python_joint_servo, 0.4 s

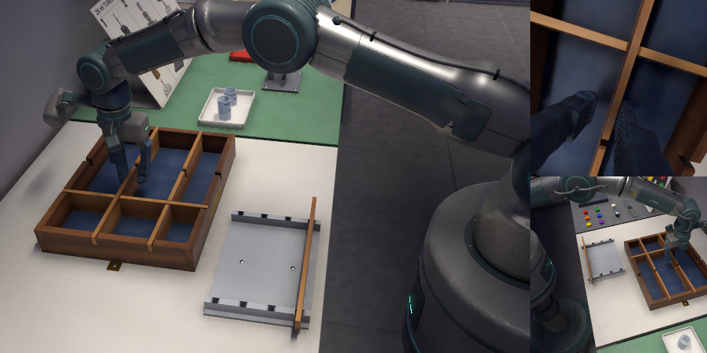R joints 7 70 48 0 62 75, 776 -85 908, 0 0 -100, 99 15 0, 26. Torso joints 266. Camera 242 648 1597, 23 -74 -63, -95 -31 1
arm.servo_j([0.114, 1.214, 0.833, 0.003, 1.087, 1.304])
arm.gripper.move(0.026)
torso.move(0.266)

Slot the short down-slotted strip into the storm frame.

arm.servo_j([0.107, 0.980, 1.169, 0.003, 0.985, 1.311])
